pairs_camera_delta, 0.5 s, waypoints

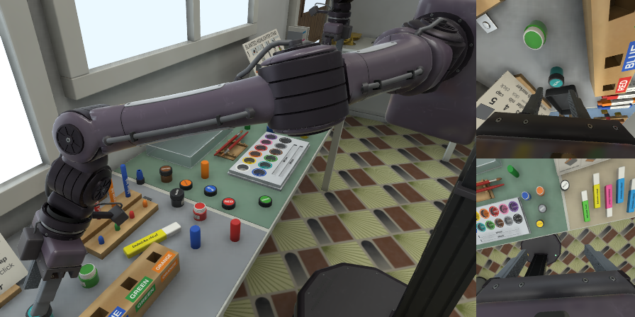R 306 -323 1059, -4 85 52, 56 -41 72, 110. L -317 213 502, -43 89 18, 62 43 -66, 48. Base. Camera 529, 4 -85 -52

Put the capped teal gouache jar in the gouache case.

R: position x=+0 y=+0 z=+0 | L: position x=-2 y=+34 z=+19 rotation rx=-0.1 ry=+0.0 rz=-0.1
